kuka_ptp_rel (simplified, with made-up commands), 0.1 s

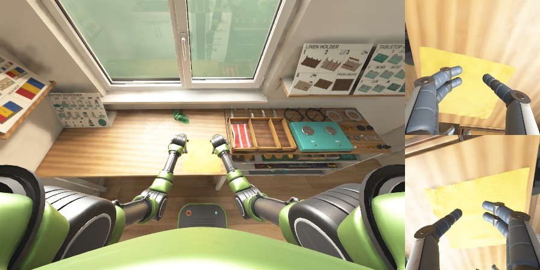R joints -18 7 77 -18 -48 -146, 544 -90 868, 0 5 -100, -99 12 0, 36, tips 0 -28 146, 12 26 146, -12 26 147. L joints -12 5 80 -12 -46 -157, 547 131 872, 1 -5 -100, 100 9 0, 36, tips 0 27 145, 12 -26 146, -12 -26 146. Torso joints 789. Base. Head 0 58. Camera 92 3 1781, 53 0 -85, 0 -100 0

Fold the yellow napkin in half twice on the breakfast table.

R: PTP_REL {A1 0.04, A2 0.05, A3 -0.07, A4 0.05, A5 0.03, A6 -0.05}
R: GRIP(36.3)
L: PTP_REL {A1 -0.02, A2 0.06, A3 -0.09, A4 -0.03, A5 0.00, A6 0.03}
SET_base({forward -1.9, left 0.6, turn_left 0.00})
